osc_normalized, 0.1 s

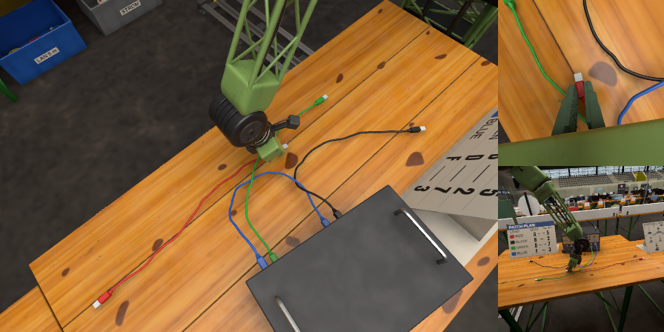R 862 63 5, -40 11 -91, 27 96 0, 13. Base. Camera 1148 318 726, -25 -34 -91, -75 66 -4

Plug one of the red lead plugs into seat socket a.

[0.002, 0.002, 0.022, 0.000, 0.000, -0.048, 0.88, 0.000, 0.000, 0.000]
